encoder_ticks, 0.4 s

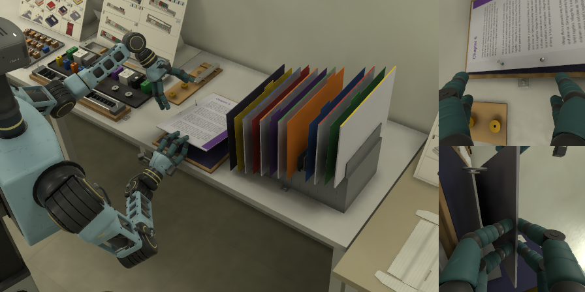R joints 22 1 -70 65 -102 -60 123, 528 82 67, 92 22 31, -30 -8 95, 0, tips 19 -5 129, 19 9 131, -19 9 132, -19 -5 129. L joints 45 27 -15 68 57 -87 16, 635 260 95, 32 -44 -84, -94 -23 -24, 112, tips 19 66 131, 19 -66 131, -19 -66 131, -19 66 131. Torso joints 674. Base. Camera -123 -1065 1211, 42 61 -67, 79 -62 -7
2295,2057,1250,2791,885,1371,3449,0,19,-5,129,19,9,131,-19,9,132,-19,-5,129,2562,2358,1875,2820,2696,1063,2231,112,19,66,131,19,-66,131,-19,-66,131,-19,66,131,674,0,0,2048

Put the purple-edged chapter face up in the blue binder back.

2228,2083,1329,2947,1058,1497,3222,0,19,12,121,19,-32,95,-19,-33,94,-19,26,107,2563,2358,1875,2818,2696,1064,2230,112,19,66,131,19,-66,131,-19,-66,131,-19,66,131,674,0,0,2048
